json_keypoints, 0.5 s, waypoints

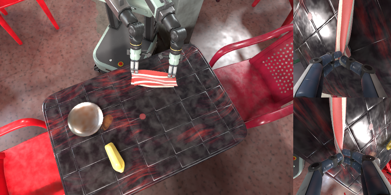R 467 332 822, 42 12 -90, 87 24 44, 0, tips 0 -7 142, 12 8 144, -12 8 145. L 413 528 823, 39 11 -91, -88 -24 -41, 0, tips 0 5 142, 12 -8 145, -12 -7 145. Camera 939 591 1860, -31 -13 -94, -38 92 0
{"right": {"points": [416.4, 318.1, 929.9, 458.4, 329.6, 817.6, 475.7, 334.4, 826.4], "thumb": [0.0, -6.8, 142.2], "index": [11.5, 7.7, 144.2], "middle": [-11.5, 8.0, 144.9]}, "left": {"points": [365.9, 514.6, 932.2, 404.1, 525.2, 818.5, 421.7, 530.0, 826.6], "thumb": [0.0, 5.2, 142.2], "index": [11.5, -8.4, 145.1], "middle": [-11.5, -7.0, 144.7]}}

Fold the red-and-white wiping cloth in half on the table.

{"right": {"points": [372.8, 305.6, 883.0, 400.0, 312.9, 765.9, 418.3, 318.0, 772.2], "thumb": [0.0, 6.2, 135.4], "index": [11.5, -2.9, 139.3], "middle": [-11.5, -4.6, 139.0]}, "left": {"points": [332.5, 505.4, 887.4, 345.9, 509.0, 767.8, 365.1, 514.3, 771.8], "thumb": [0.0, -7.9, 135.0], "index": [11.5, 3.7, 139.8], "middle": [-11.5, 4.7, 139.5]}}
